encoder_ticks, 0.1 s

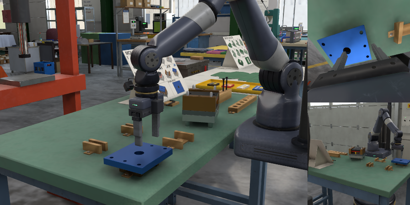R joints -57 43 79 0 58 58, 328 419 930, 0 0 -100, -1 -100 0, 78. Torso joints 513. Base. Camera -176 1190 1252, 52 -82 -23, -85 -53 -1
1395,2536,2943,2044,2713,2707,78,513,0,0,2048

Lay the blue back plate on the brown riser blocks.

1395,2549,2948,2044,2696,2712,78,513,0,0,2048
